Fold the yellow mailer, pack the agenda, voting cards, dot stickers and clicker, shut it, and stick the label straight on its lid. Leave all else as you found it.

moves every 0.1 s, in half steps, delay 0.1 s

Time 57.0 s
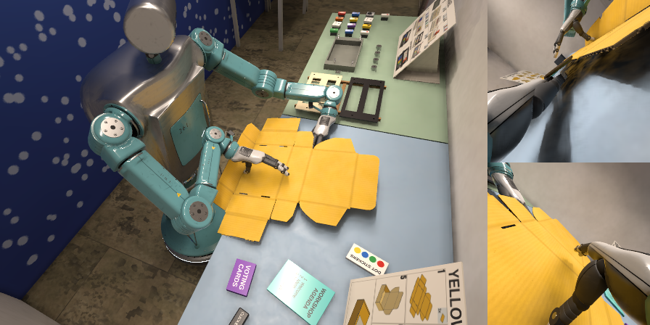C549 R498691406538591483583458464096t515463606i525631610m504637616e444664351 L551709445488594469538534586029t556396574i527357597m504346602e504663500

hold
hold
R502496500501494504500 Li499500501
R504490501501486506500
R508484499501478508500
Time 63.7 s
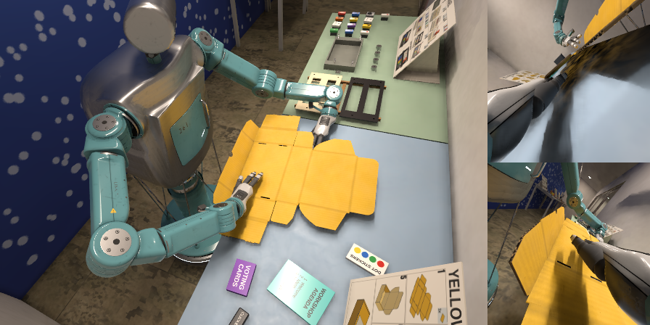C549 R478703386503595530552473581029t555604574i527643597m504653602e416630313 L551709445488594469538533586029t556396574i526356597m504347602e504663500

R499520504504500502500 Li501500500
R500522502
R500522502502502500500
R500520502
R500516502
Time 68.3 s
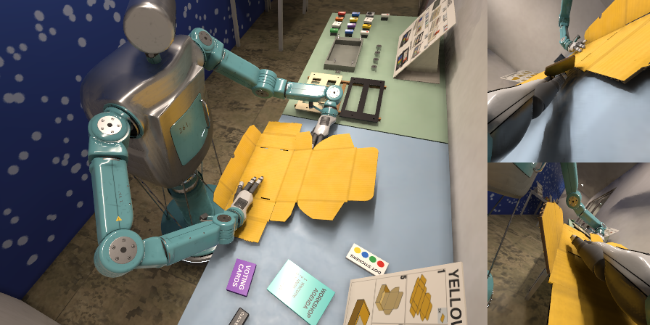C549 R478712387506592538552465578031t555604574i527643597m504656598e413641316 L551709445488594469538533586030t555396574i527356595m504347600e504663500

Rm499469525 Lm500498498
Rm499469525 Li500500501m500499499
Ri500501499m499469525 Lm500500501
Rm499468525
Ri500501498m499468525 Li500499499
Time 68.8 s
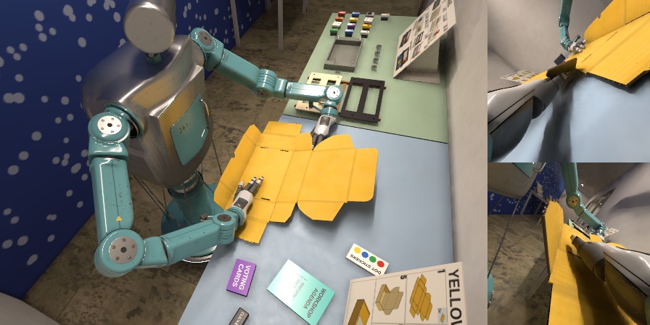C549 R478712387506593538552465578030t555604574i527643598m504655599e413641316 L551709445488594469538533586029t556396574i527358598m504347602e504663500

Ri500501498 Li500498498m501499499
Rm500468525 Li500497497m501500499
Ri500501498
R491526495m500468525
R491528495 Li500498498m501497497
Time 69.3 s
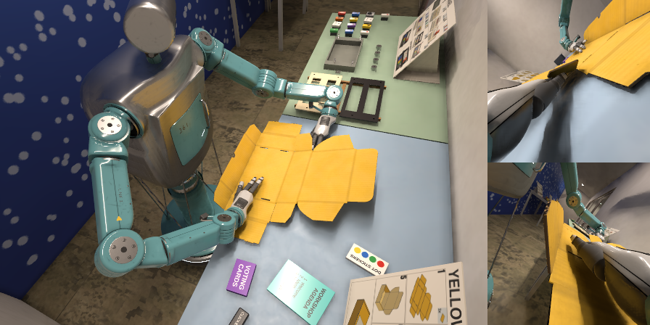C549 R478712387506593538552465578030t555604574i527643598m504655600e413641316 L551709445488594469538533586029t555396574i527356597m504349604e504663500

Ri500502497 Lm500498497
R491528493 Li500499499m500497497
R489528493i500502496 Li500501501
Ri500502496 Lm500497497
R489528495i500501496 Lm500498497
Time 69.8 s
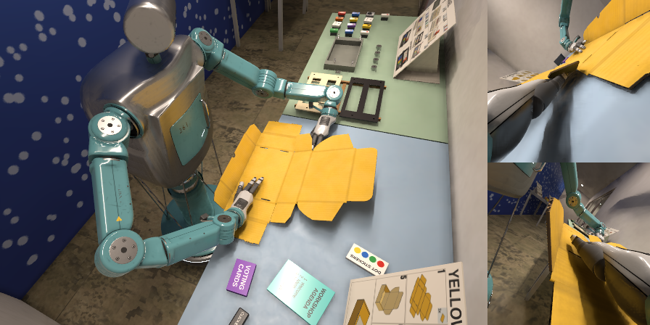C549 R478712387506592538552465578030t555604574i527643598m504655600e413641316 L551709445488594469538533586030t556396575i526356597m505346602e504663500

R491528495i500502495m500469525 Li501499498m500497496
Ri500503494 Li501498497m500498497
Ri500500501 Lt500500499i501497496m500499498
Ri500500502 Li500496495
Ri500498504m500468526 Lm500500499
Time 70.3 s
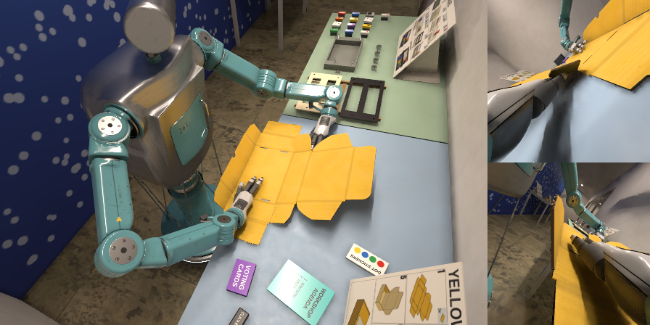C549 R478713387506592538552465578032t555604574i527646594m505656599e413641316 L551709445488594469538533586029t555396574i527357598m505346601e504663500

R491526495i500498502 Lm500500499
R491528495m499467526 Lm499500500
Ri500499501
L501494496498502498500
R491528495i500499502 L503492494497504496500m500500501
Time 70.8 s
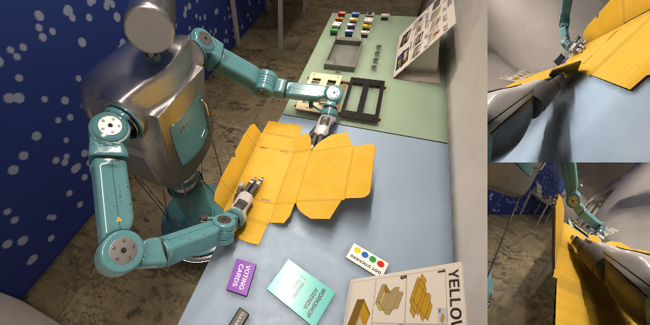C549 R478713387506592538552464578031t555604574i527644596m504656599e413642316 L551709445489594469538533586030t556396574i527356597m504347602e504663500

L505490495495508491500
Rm499466526 L507488493495508489500m501499500
R489528495 L507486493495508489500m501499499
L505486495495508489500t501500500
Rm499466526 L505486495495508489500i500496495
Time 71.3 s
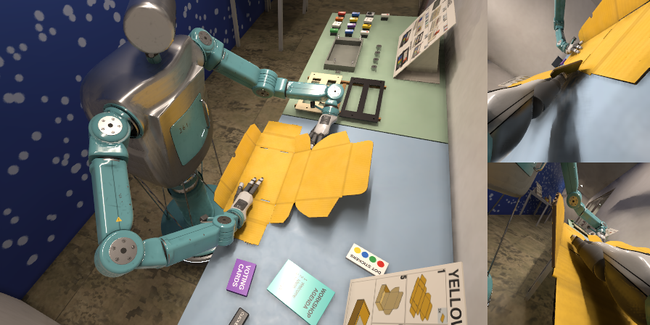C549 R478713387506592538552464578031t555604574i527644596m504655599e412642316 L553707444494594467546532583030t556396574i527358598m504346601e504662500

R490530497 L505488495495508489500m500500499
L505488495493508489500m500501500
L504486497493508489500t499500500i500495494
L504486497495508489500m500501500
L504488497495508491500i500495494m500496495
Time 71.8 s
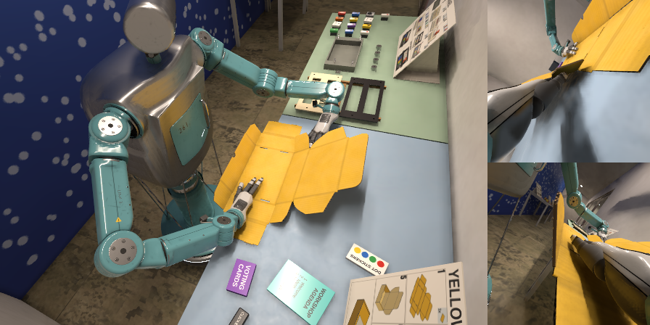C549 R478713387507592539552464578031t555604574i527644596m504655599e412642316 L555704442503593463556529578027t556396574i527357598m505351608e505662500

L503488494493508491500
L503486494493508491500i500496494
Ri499498501 L502486496495508489500i500495493
L502488496495510489500i500495494m500496495
Ri499499500 L501488496495510491500
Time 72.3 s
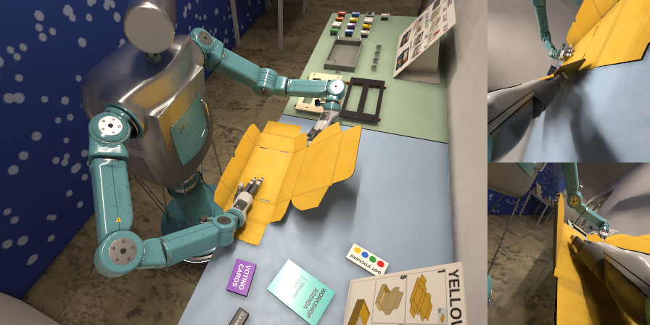C549 R478713387507592539552464578031t555604574i527644596m505655599e412642316 L556701441510590459564526572028t555396574i527356596m505350607e505662500

Ri499498502 L501486494493508491500
Ri500499500 L501486494495508489500i500497496
R491528495i500499500 L501488496495508489500i499498496m500501500
Ri500501500 L501486496495510489500i499498497m500497496
R491530495i500502498 L499488496495508491500i499497495
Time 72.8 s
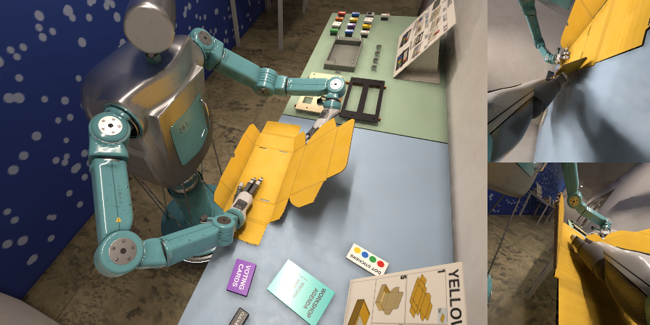C549 R478713387507592539551464578030t555604574i527643595m505655600e412642316 L556698440516587454572522565027t555396574i527357597m505351608e505662501

Ri500499503 L499490496497506494500i500496494
Ri500499502 L498492498499504496500
Rm497466526
Ri500499500 Li499495494
Ri500499501 Li499495494m500501500
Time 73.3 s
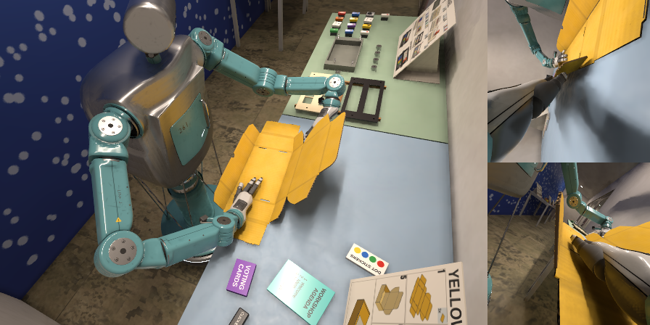C549 R478713387507592539551464578031t555604574i527644596m505655599e412642316 L556696439519585451576519562028t555396574i527357596m505350606e504662501

Lm500497496
Rm497466526 Li499497496m500496495
Ri500498502
hold
Rm496466526 L496498499498502500500i500498497
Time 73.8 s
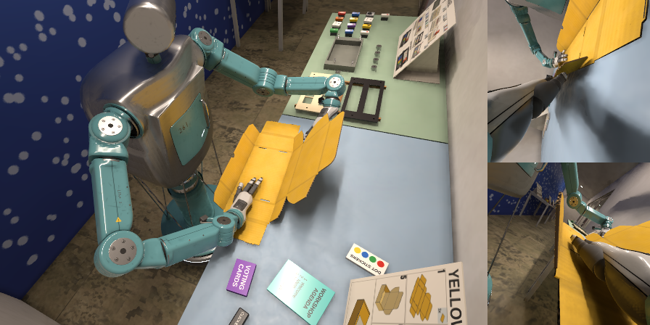C549 R478713387507592539551463578031t555604574i527644596m505655599e412642316 L556696439519585451576519562029t555396574i527355594m505350606e505662501

L492494499497504496500m500501500
L488492498497506494500i500498498m500497496
Ri500498502 L486492498497506492500i501498498
L486492496497508490500
Ri500498503 L489492495497510490500i502499499
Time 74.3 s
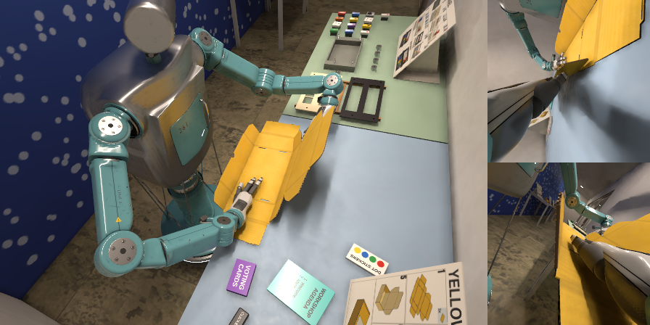C549 R478713387507592539551463578031t555604574i527644596m505655600e412642316 L554693439522582447580515558029t555396574i525355595m505350607e503664503

L491492495497510490500
L490492497498510488500i503499499
L490490499498510488500i504498497
Ri500498502 L490490499500508488500
L488490500500508488500
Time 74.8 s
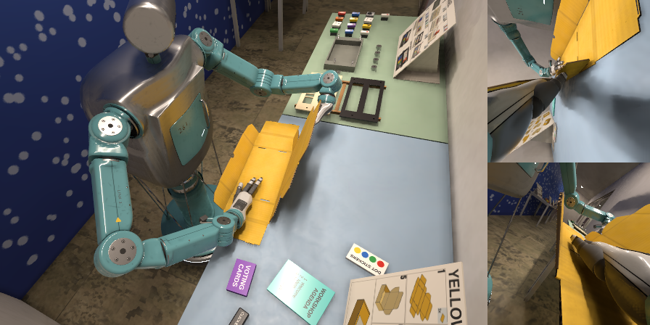C549 R477713387507592539551463578031t555604574i527644597m505655600e412642316 L552689438527578443586508551028t555396574i526358598m505350606e502665505

L486492500500508488500i504497496
L486492502499508490500
Rm496466526 L486492502501506490500i504497496
L486492502503504490500i504496495
Ri500498503 L483496504503504490500
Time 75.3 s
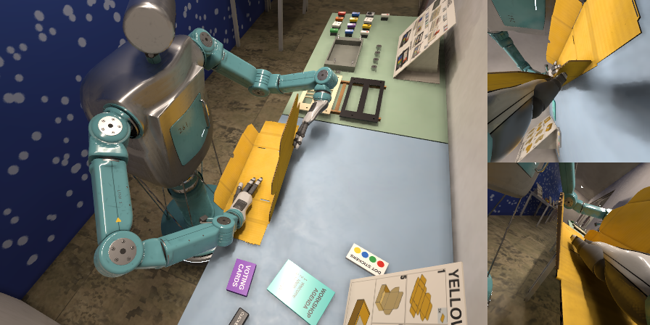C549 R477713387507592539551463578031t555604574i527644596m505655600e412642316 L549686438532575442588499547028t555396574i527358598m505350606e499666508

L483498508505504493500
L485498508507502493500
Ri500496504 L487500506505502495500i502497496
Ri500495505 L489502505504502497500
Ri500496504
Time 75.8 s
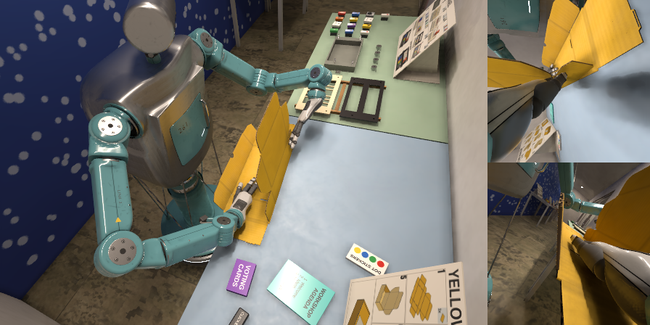C549 R477713387507592539551463578030t555604574i527644597m505655600e412642316 L546685439536575444588492546028t555396574i526357597m505350606e498667510

Ri500498501 L496506501i503496495
hold
Li504496495
Rm495466526
Ri500499502 Li504496495
hold
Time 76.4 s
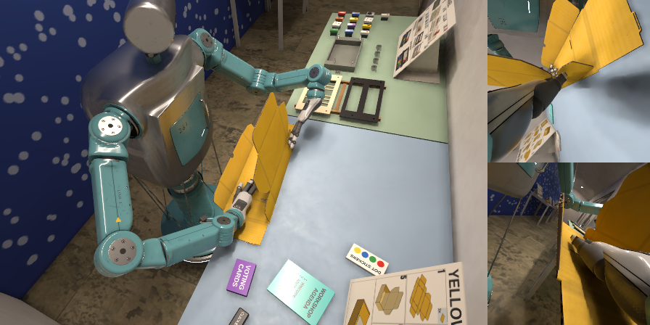C549 R477713387507592539551463578030t555604574i527643596m505655600e412643316 L546685439536575445588491546028t555396574i526357597m505350606e497668511

L494504499502500500500
Ri499497503 L488504498i505496495
L486504496506500499500i504496494
L487506494508500499500
L487504494508500499500i503498497
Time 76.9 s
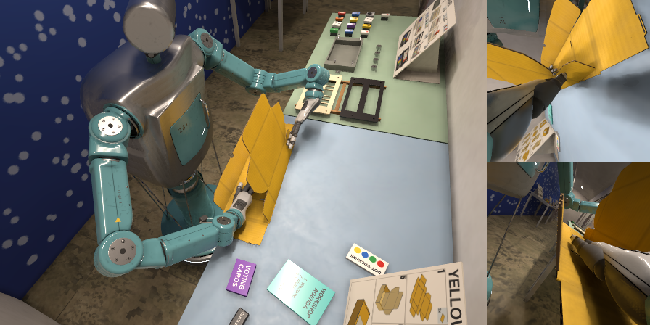C549 R477713387507592539551463578030t555604574i527643597m504655600e412643316 L544685439537576447588490546028t555396574i527357598m505350606e497668511

Ri500497504 L485506494508498499500i503496494
L485506492510498499500i503495492
L485506492510498501500i503494491
Ri500497503 L487506492508498501500i503494491
L487508492508498501500i503494490
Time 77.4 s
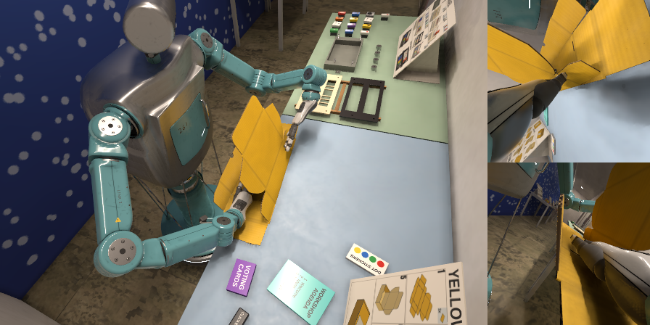C549 R477713387507592539551463578030t555604574i527643597m505655600e412643316 L541685437538580453587487548028t555396574i527358599m505350606e497668510

L487508492508498501500i503494490
L487508492508498501500i504494490m500501500
L489506493508496501500i503499496m500497496
L489506493508496503500i503497492m500496495
Ri499498503m495466525 L489506493508494503500i502498494
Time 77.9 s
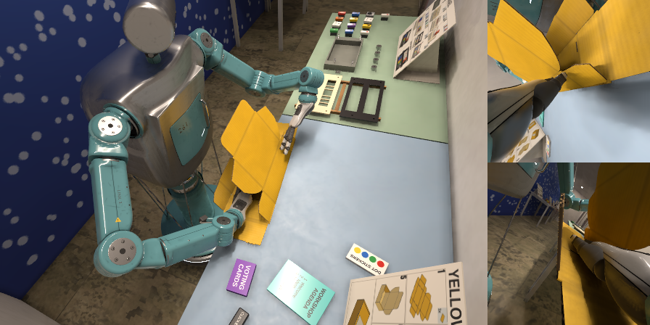C549 R477713387507592539551463578030t555604574i527643597m504655600e412643316 L538685436538583459585485550028t555396574i528356595m505351607e497669509

L489508493508494503500i502498495
L489508495508494503500i501497495
Ri500499502 L491508495508494503500m500501500
L491508495508494503500i501498497m500497496
L491508495508492503500i501499499
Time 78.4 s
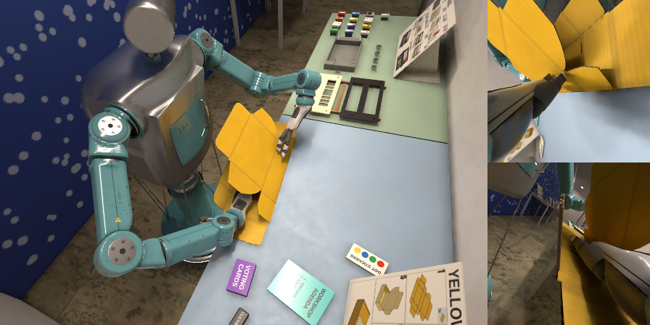C549 R477713387507592539550463578030t555604574i527643597m504655600e412643316 L535687435538586466583484554029t555396574i528354590m505352608e497669508

Ri499498502 L489508495508492503500i501499501
Ri500499501 L489508495506492503500
Ri500498502 L491506495505492505500i501500502
Ri500499500 L490506497505492505500
L492506497508490503500i501500501
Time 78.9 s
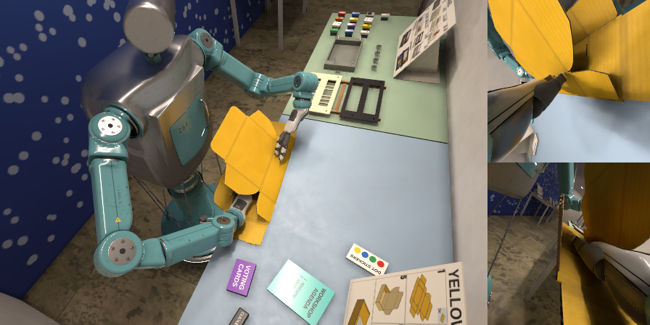C549 R477713387507592539550463578029t555604574i527643598m504654601e412643316 L532688434537589474579485559030t555396574i527354592m505350606e496670507

Ri500499499 L490508497508490503500i502500501
Ri500499499 L490508497505492505500i502501502
Ri500499499 L490510499505492505500
Ri500499498 L492510499505490505500i502502503
Ri500500497 L490510499508490503500i503502503
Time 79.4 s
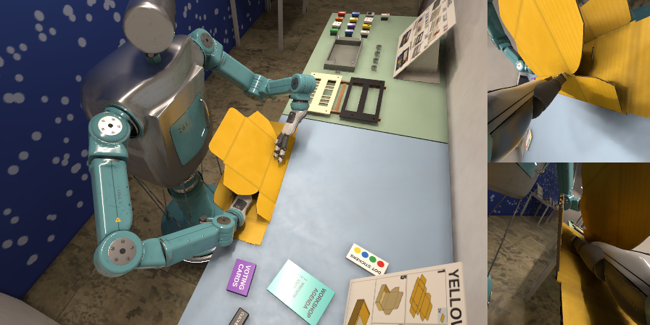C549 R477713387507592539550463578030t555604574i527643598m504654601e412643316 L530689434534592481574486566029t555396574i526355594m505350606e495671506

Ri500501497 L490508501508492503500i503503504
Ri500499498 L490508501506492503500i504502503
Ri500499502 L490510501506492503500
L490512501506492503500t501500500
Ri500500502 L488512500508492503500
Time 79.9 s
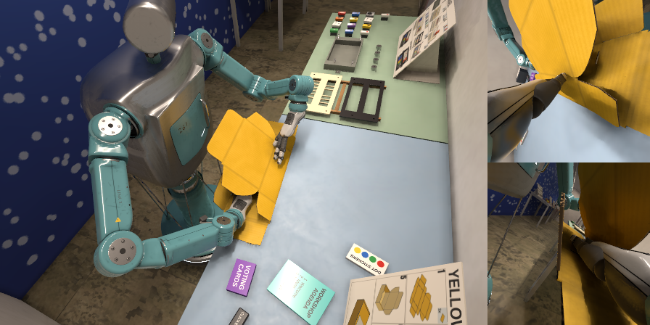C549 R477713387507592539550463578030t555604574i527643596m504655600e412643316 L527690435531594487569487572028t554396575i525357598m505350606e494672505

L488514500508492503500t501500500i505501500
Ri500499502 L488514500506494503500t501500499i505501501
L488516500506494503500t502500499i506500499
L504502497502502498500
Ri500500501 L507498495
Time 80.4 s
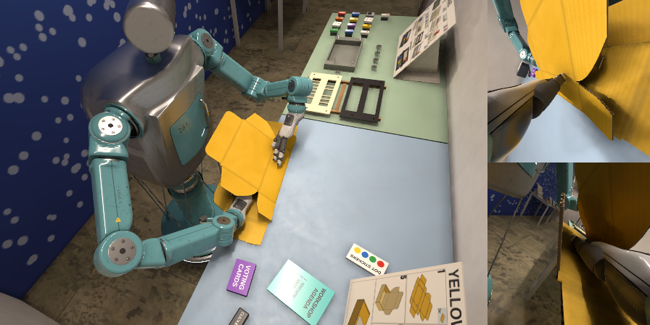C549 R477713387507592539550463578030t555604574i527643597m504655600e412643316 L526691435526596491565490576027t553395574i525357597m505350606e494672505

Lt504501500i506501500
Lt504501500
Ri499498503 L500504500502502496500
Ri499497504 Lt504502500i504502502
Li504502502
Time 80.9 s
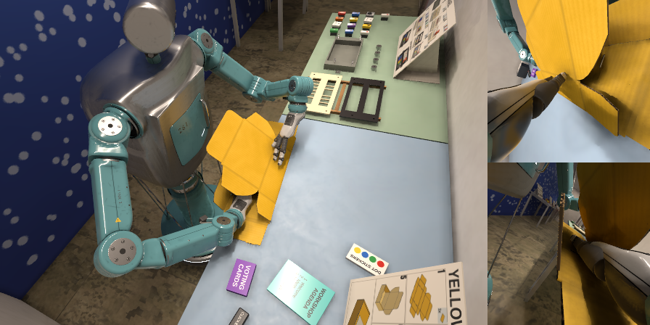C549 R477713387507592539550463578030t555604574i527644597m504655600e412643316 L527690435528596491565488575027t555396574i528357596m505350606e494672505

Rm495467525 L502506498504504497500
Ri499496504 L504504499503506494500
Ri500500499 L508502499499512492500t502501501i503502502
Ri499497503 L514500498498518488500t502501501
Ri500501498 L518496498496520485500i503502503
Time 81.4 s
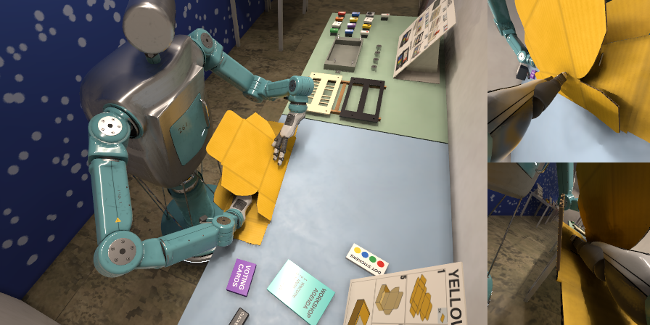C549 R477713387507592539550463578030t555604574i527643598m504655600e412643316 L528690434531594488569486571028t557397574i528357596m505350606e495671505

Ri500501498 L518494498494522485500t501501500
Ri500501497 L518494498492522485500t499500500
Ri500500498 L520494501492522487500t498499500i502501501
Ri500500497m496467525 L522494503489520489500t498499500
L524496505487520490500i502500499
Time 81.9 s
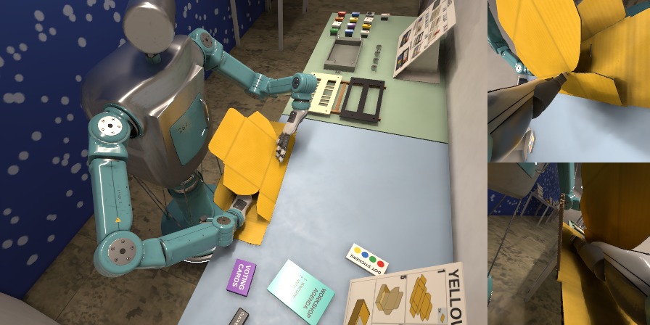C549 R477713387507592539550463578030t555604574i527643597m504655600e412643316 L532688433537590476578483560028t557397575i528358598m505350606e497669506

Ri500498499 L524496505487518490500
Ri500500498 L524494505487518490500i501499499
Ri500499502 L525494507485516492500i501500500
Ri500500502 L529494512485514492500i501500500
L529496514485512494500i501499499
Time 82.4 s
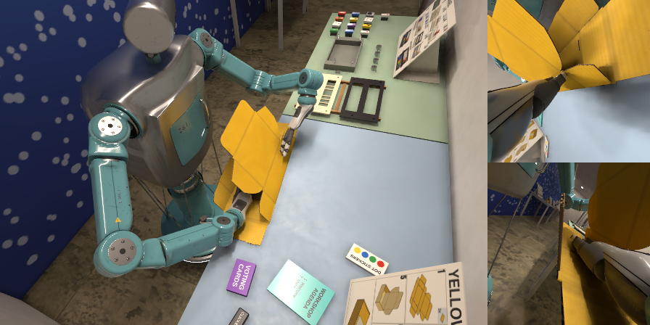C549 R477713387507592539550463578030t555604574i527643595m504655600e412643316 L538686435539582458586485549027t556396575i528358598m505350606e498668509

L530498514484508498500
L530504514484506502500i500498499
Ri500499502 L529510512485502504500i500499499
L527514509489498509500i500499499
L526518505494494515500
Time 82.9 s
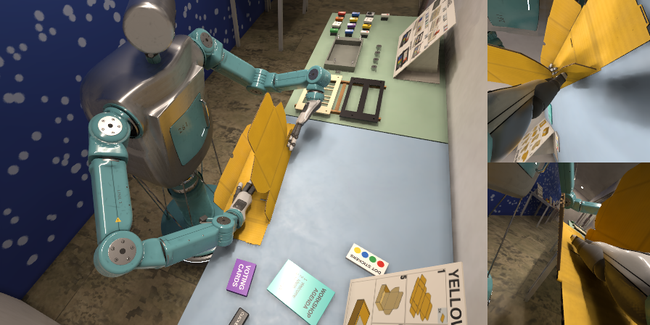C549 R477713387507592539550463578030t555604574i527644596m504655600e412642316 L546686438536576445588492547028t555396575i527357597m505350606e498667511

Ri500500501 L526520501498492518500i500500499
L524522501500490518500i499500500
L520522501501488520500
L516524502503486521500i499500500
L514522504504486519500
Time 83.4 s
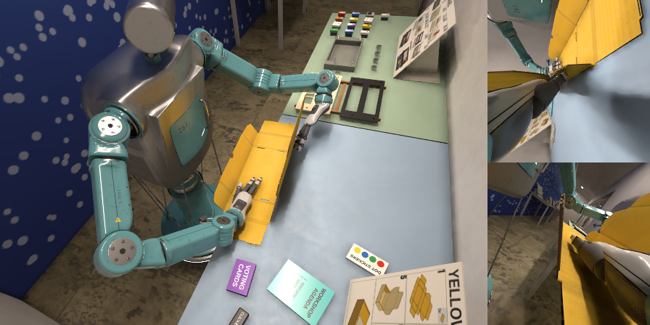C549 R477713387507592539550463578031t555604574i527644596m504655600e412642316 L551692439526581447583509555028t555396575i527356596m505350606e501665506

L509522505506484517500
L505520505506486517500
L503518504504490513500
Ri500499500 L502510502503494508500m500501500
L502506500501496504500m500497496
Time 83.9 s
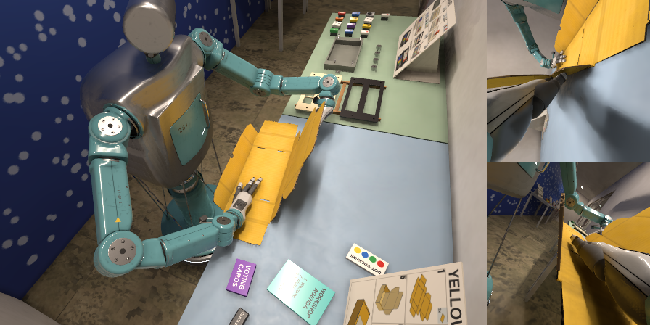C549 R477713387507592539550463578031t555604574i527644597m504655600e412643316 L552696440521586453575517564028t556396575i526356596m505351607e501665505

Lm500496495
hold
Ri500498501
Ri500498502
hold
Lm500501500
Lm500497496
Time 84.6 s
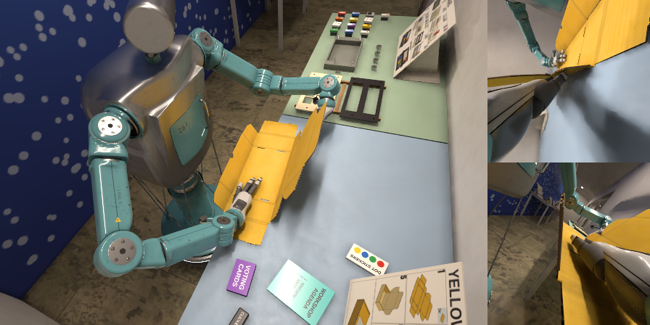C549 R477713387507592539550463578030t555604574i527643596m504655600e412643316 L553696440521586453574517565028t556396575i526356596m505350607e501665505

Lm500496495
hold
Ri499498502 L502502498
hold
Lm500501500
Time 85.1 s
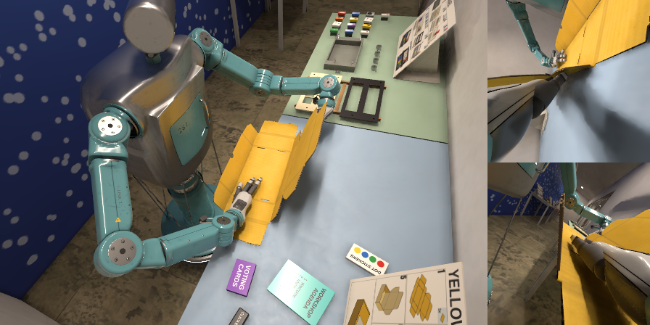C549 R477713387507592539550463578030t555604574i527643596m504655600e412643316 L553696440521586453574517565028t556396575i526356596m505350606e501665505

Ri500499502 L502502500m500497496
L503502504
L507502511502500502500
L510504515504500502500
Ri500499501 L514504520505500505500
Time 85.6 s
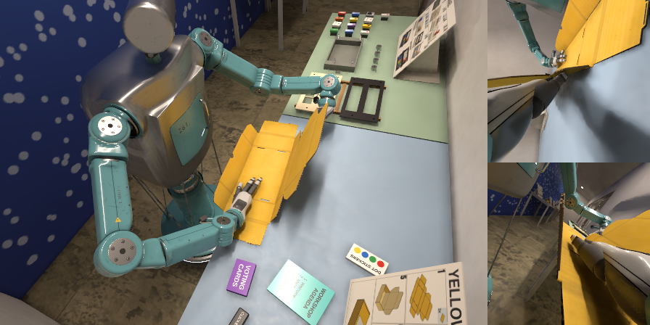C549 R477713387507592539550463578030t555604574i527643597m504655600e412643316 L553696442520586454574517565028t556396575i526356596m505350606e502665505

L515504522507498505500
L515504522506498503500
Ri499499502 L515504522506500503500
L513504522505500505500
L511506522507498505500
